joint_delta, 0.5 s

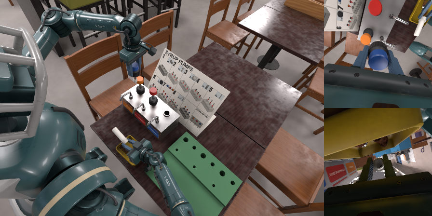R joints 53 62 -95 120 -50 28 -84, 284 -63 51, -11 89 -44, -99 -8 8, 24. L joints 110 24 -91 86 -72 98 161, 478 84 305, 0 0 -100, -99 -14 0, 44. Torso joints 341. Base. Camera 122 -376 850, 45 35 -82, 69 -72 7

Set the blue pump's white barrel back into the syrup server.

R539503531540367554244491 L502499501498501502500490 T498 B500500500
